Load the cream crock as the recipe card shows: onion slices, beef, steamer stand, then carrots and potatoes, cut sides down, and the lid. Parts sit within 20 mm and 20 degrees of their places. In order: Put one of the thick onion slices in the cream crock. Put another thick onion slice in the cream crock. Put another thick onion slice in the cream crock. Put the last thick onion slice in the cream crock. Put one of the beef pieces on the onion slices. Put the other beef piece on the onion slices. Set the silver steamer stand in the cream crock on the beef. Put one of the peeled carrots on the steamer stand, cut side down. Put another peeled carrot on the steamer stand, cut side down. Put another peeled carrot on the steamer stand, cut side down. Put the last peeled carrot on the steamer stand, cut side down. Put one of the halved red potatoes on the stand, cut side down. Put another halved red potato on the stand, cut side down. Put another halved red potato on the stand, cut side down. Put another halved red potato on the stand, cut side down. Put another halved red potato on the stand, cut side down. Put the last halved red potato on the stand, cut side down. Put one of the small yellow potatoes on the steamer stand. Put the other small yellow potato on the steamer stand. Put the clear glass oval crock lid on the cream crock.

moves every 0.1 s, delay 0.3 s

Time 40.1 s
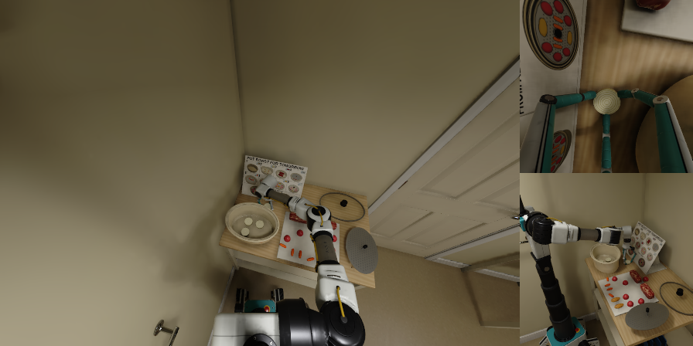C553 R514795406498600500439499421047t500471699i526516699m474515699e560689333

R499479499e506487504
R499460499
R499446498
R499434497500497500500
R498429494500494500500e520464505
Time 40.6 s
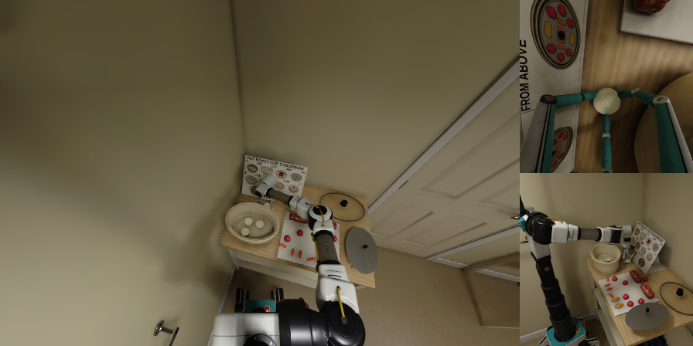C553 R514791406498600500439499421047t500471699i526516699m474515699e561687333

R496430487499489499500e519463503
R493435478499486499500e520465501
R487450464499483499500e521474498
R482467453499483500500e521482496
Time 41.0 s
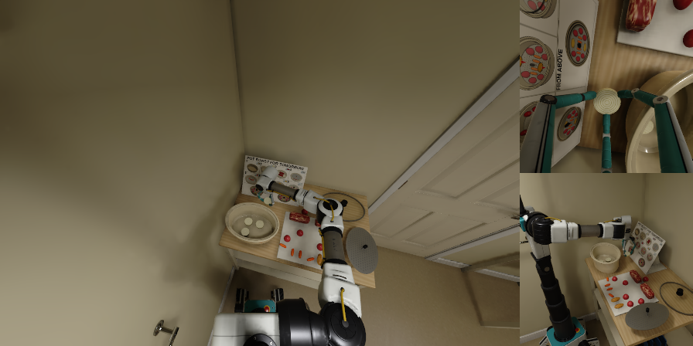C553 R514767405498600501443500418047t500471699i526516699m474515699e571673335

R478489443499482500500
R476508439499482500500
R476524439499481500500
R477534442499481500500
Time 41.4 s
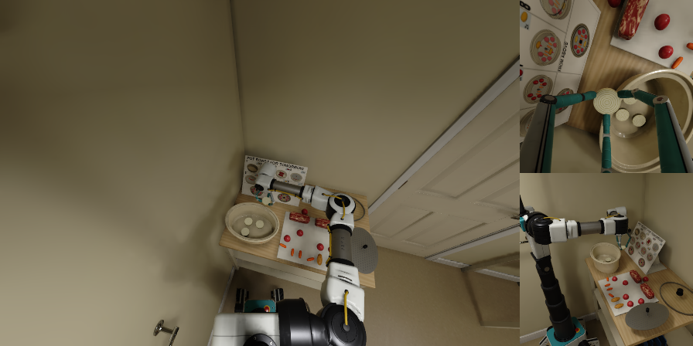C553 R509755394499600500458500409047t500471699i526516699m474515699e576667335

R480542445499481500500
R482548448499481500500
R484551453499483500500e497527495
R486551460500486501500e495527495
